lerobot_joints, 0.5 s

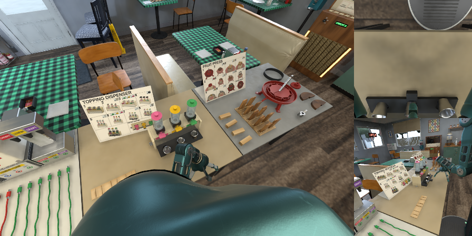R joints 38 -8 114 -42 -98 -108, 234 -215 64, -4 0 -100, 49 87 -2, 148, tips 0 -109 135, 94 54 138, -94 54 137. Torso joints 763. Base. Head -25 55. Camera 95 -31 847, 52 -24 -82, -42 -91 0
{"j1.pos": 37.6, "j2.pos": -7.7, "j3.pos": 113.7, "j4.pos": -41.6, "j5.pos": -98.1, "j6.pos": -108.3, "grip.pos": 100, "thumb_x.pos": 0.0, "thumb_y.pos": -108.5, "thumb_z.pos": 134.9, "index_x.pos": 94.1, "index_y.pos": 54.3, "index_z.pos": 137.6, "middle_x.pos": -94.4, "middle_y.pos": 54.5, "middle_z.pos": 137.4, "t1.pos": 763.3, "forward.pos": 0.0, "left.pos": 0.0, "turn_left.pos": 0.0, "pan.pos": -25.1, "tilt.pos": 54.9}

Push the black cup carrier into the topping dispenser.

{"j1.pos": 37.5, "j2.pos": -6.9, "j3.pos": 105.6, "j4.pos": -41.2, "j5.pos": -92.6, "j6.pos": -103.4, "grip.pos": 100, "thumb_x.pos": 0.0, "thumb_y.pos": -108.7, "thumb_z.pos": 135.1, "index_x.pos": 93.9, "index_y.pos": 54.9, "index_z.pos": 137.7, "middle_x.pos": -94.0, "middle_y.pos": 54.9, "middle_z.pos": 137.6, "t1.pos": 763.3, "forward.pos": 0.1, "left.pos": 0.0, "turn_left.pos": 0.0, "pan.pos": -25.1, "tilt.pos": 54.9}
